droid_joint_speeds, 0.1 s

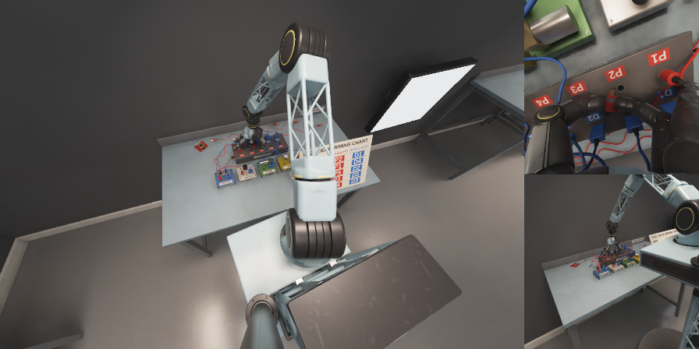R joints 22 53 21 100 -28 34 -45, 722 -73 913, -4 3 -100, 51 86 1, 12, tips 0 -21 157, 30 119 162, 0 14 160, -30 121 160. Torso joints 653. Camera 3 176 1790, 49 -21 -85, -40 -92 0

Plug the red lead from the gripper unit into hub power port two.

[0.00, 0.00, 0.00, 0.00, 0.00, 0.00, 0.00, 1.00, 0.000, 0.000, 0.000, 0.000, -0.024, 0.019, 0.000, 0.000, 0.000, 0.000, -0.024, 0.016, 0.000]
